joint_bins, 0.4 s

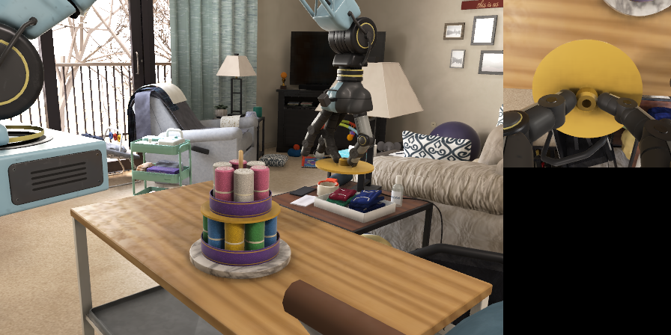R joints 16 41 -2 91 2 48 -99, 755 -223 235, -1 0 -100, 18 98 0, 23, tips 0 -25 176, 30 100 173, 0 22 177, -30 102 173. Torso joints 554. Camera -226 -736 473, 75 61 -24, 64 -77 1

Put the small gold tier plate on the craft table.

129 149 129 128 128 106 127 13 128 130 127 128 126 129 128 127 128 128 126 129 128
